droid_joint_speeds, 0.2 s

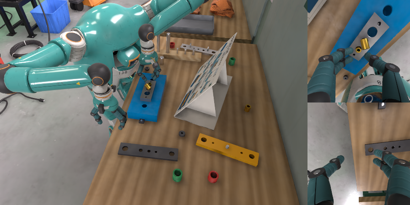R joints 92 91 -59 119 103 -93 16, 419 -308 133, 0 0 -100, 82 58 0, 69, tips 0 -44 146, 12 43 146, -12 42 146. L joints 136 43 -93 126 -69 69 -5, 301 4 115, 1 2 -100, -35 -94 -2, 25, tips 0 22 145, 12 -21 147, -12 -21 146. Torso joints 430. Base. Camera 929 -547 784, -52 48 -71, 69 73 -1

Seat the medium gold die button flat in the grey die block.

[-0.02, -0.01, -0.02, 0.00, -0.01, 0.02, 0.00, 0.45, 0.000, 0.000, 0.000, 0.000, 0.000, 0.000, 0.000, 0.000, 0.000, 0.03, 0.03, 0.06, -0.03, 0.10, 0.06, -0.06, 0.80, 0.000, 0.000, 0.000, 0.000, 0.000, 0.000, 0.000, 0.000, 0.000, 0.006, 0.000, 0.000, 0.00]
